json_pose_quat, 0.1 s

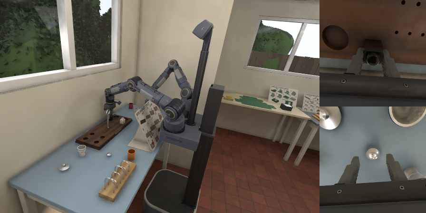R 418 -229 53, 0 0 -100, -97 -25 0, 49. L 655 93 60, 0 1 -100, -8 100 1, 32. Base. Camera -175 1153 721, 31 -87 -37, -92 -38 11
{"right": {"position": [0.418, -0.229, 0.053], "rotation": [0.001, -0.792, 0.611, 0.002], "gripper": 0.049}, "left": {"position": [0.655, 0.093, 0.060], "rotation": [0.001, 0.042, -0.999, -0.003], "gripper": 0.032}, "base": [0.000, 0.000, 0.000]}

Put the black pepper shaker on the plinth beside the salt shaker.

{"right": {"position": [0.418, -0.228, 0.036], "gripper": 0.042}, "left": {"position": [0.655, 0.093, 0.081], "rotation": [0.002, 0.042, -0.999, -0.003], "gripper": 0.038}}
